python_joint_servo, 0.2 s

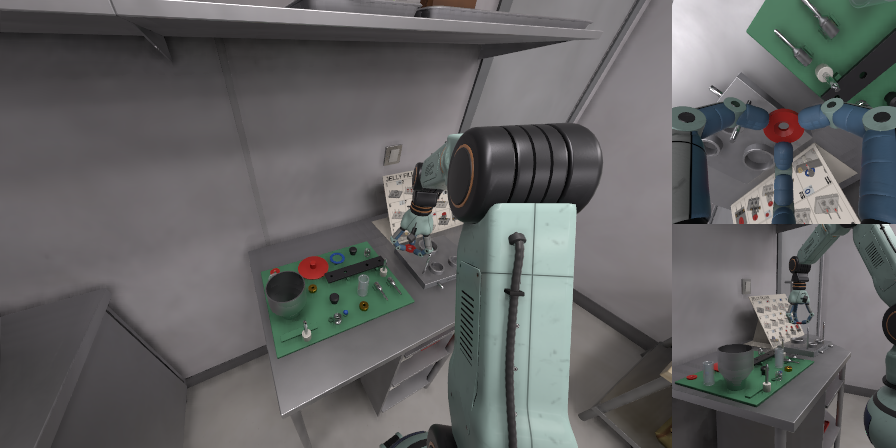R joints 38 21 95 6 59 -44, 394 -302 164, 0 0 -100, 100 7 0, 30, tips 0 -23 132, 20 11 132, -20 11 132. Torso joints 280. Base. Camera 48 167 665, 70 -39 -60, -49 -87 0
arm.servo_j([0.658, 0.361, 1.653, 0.096, 1.030, -0.773])
arm.gripper.move(0.030)
arm.move_thumb(0.000, -0.023, 0.132)
arm.move_index(0.020, 0.011, 0.132)
arm.move_middle(-0.020, 0.011, 0.132)
torso.move(0.280)
base.move(0.000, 0.000, 0.000)

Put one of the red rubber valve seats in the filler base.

arm.servo_j([0.742, 0.413, 1.574, 0.099, 1.063, -0.917])
arm.gripper.move(0.015)
arm.move_thumb(0.000, -0.022, 0.131)
arm.move_index(0.016, 0.009, 0.130)
arm.move_middle(-0.016, 0.009, 0.130)
